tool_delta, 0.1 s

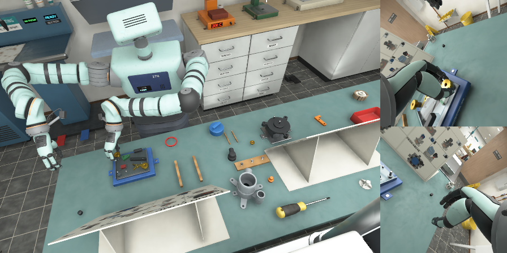R -520 584 400, 0 100 0, 25 0 -97, 35, tips 12 16 105, 18 63 105, 3 63 106. L -364 680 483, 0 100 0, 18 0 98, 18, tips 14 -23 104, 18 -54 105, 3 -53 105. Base. Camera 738, -6 74 67, 100 8 0

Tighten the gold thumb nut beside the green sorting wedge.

R500500500500500500499t500500500i500500500m500500500 L501500500500500544485t500487496i500508498m500505498 B500500500
